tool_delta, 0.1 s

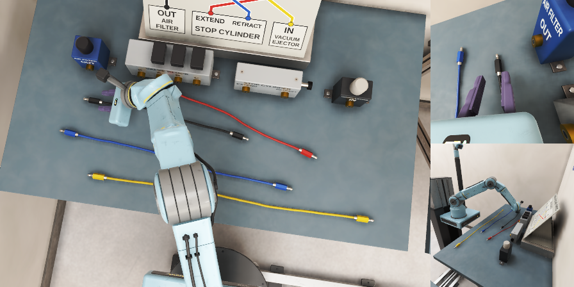R -288 1056 280, -81 57 14, 18 1 98, 31. Camera 1105, 0 99 14, 100 0 0

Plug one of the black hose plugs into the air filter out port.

R500500507
